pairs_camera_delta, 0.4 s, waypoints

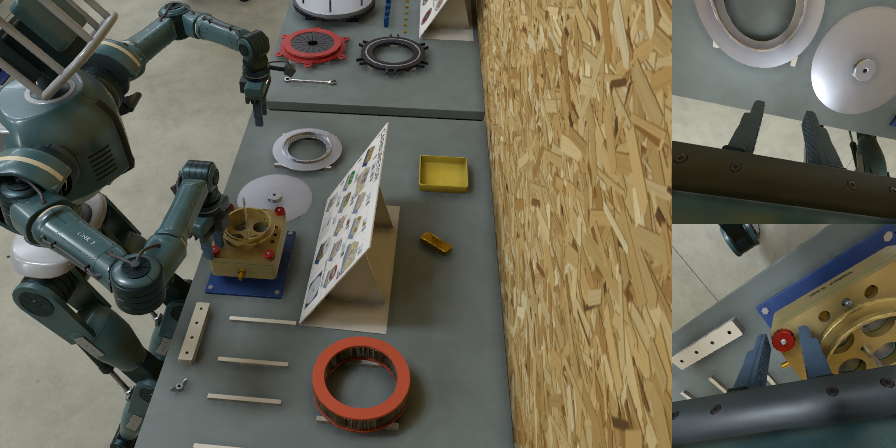R -273 54 1532, 1 73 69, 41 -63 66, 32. L -199 -287 1824, 1 73 69, -11 68 -72, 43. Base. Camera 2019, -1 -73 -68

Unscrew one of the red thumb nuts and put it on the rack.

R: position x=+0 y=+0 z=+0 rotation rx=+0.5 ry=+29.9 rz=+28.3 | base forward=+0 left=+0 turn_left=+0.0
